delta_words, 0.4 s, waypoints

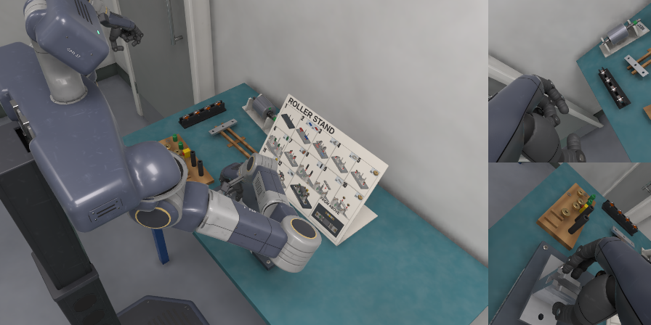R -37 1038 886, -2 100 3, -60 -3 80, 40, tips 15 19 124, 23 74 126, 6 75 125, -10 40 64, -22 40 57. L -386 764 1281, 0 100 0, -79 0 -61, 17, tips 17 -24 107, 17 -68 108, 6 -43 75, -10 -40 66, -22 -39 60. Base. Camera 1130, 0 71 70, 100 0 0

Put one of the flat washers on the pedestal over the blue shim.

R up 10t500500500i500500500m500500500r500500502l500500503 L right 3 down 8 near 4 cw 3 close 4t500498499i500502499m500499500r500500501l500500500 B500500500
